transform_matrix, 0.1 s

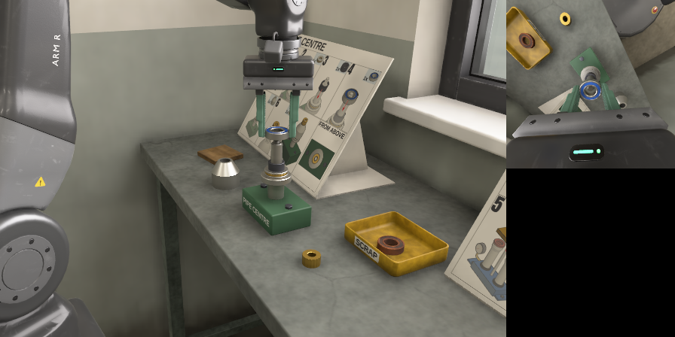R 517 81 168, 0 0 -100, -78 63 0, 40. Base. Camera 28 -523 425, 54 74 -39, 81 -59 0
matrix: -0.629 -0.777 0.000 0.517 -0.777 0.629 -0.002 0.081 0.001 -0.001 -1.000 0.168; gripper: 0.040
base: 0.000 0.000 0.000

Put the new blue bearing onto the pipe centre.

matrix: -0.629 -0.777 0.001 0.516 -0.777 0.629 -0.002 0.081 0.001 -0.002 -1.000 0.161; gripper: 0.030
